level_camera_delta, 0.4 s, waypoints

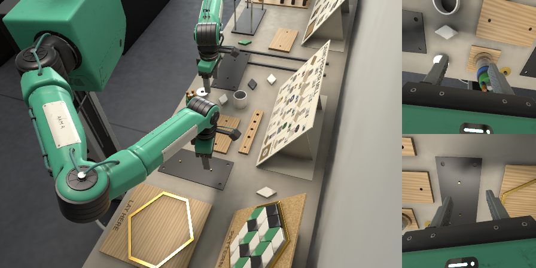R -57 845 607, 0 100 0, -17 0 -99, 60. L -39 816 928, -1 100 0, -37 0 -93, 72. Base. Camera 975, -7 77 64, 100 10 0

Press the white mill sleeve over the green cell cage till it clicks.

R500500500 L608568528500500499500 B500500500
